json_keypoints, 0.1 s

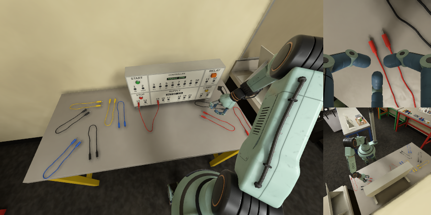R 451 -212 95, 17 41 -90, -11 -90 -43, 23, tips 0 -19 132, 17 10 132, -17 10 132. Base. Head -9 54. Camera 40 199 762, 58 -9 -81, -15 -99 0
{"arm": {"points": [431.1, -260.5, 202.4, 453.7, -192.6, 103.7, 449.0, -230.9, 85.5], "thumb": [0.0, -19.4, 132.3], "index": [16.8, 9.6, 132.4], "middle": [-16.6, 9.9, 132.0]}, "base": [0.0, 0.0, 0.000], "head": [-0.151, 0.949]}

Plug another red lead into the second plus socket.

{"arm": {"points": [418.7, -275.1, 182.8, 460.8, -206.4, 91.3, 445.8, -239.6, 69.4], "thumb": [0.0, -18.7, 132.2], "index": [17.0, 9.6, 132.5], "middle": [-16.9, 9.9, 131.6]}, "base": [0.0, -0.2, 0.000], "head": [-0.148, 0.948]}
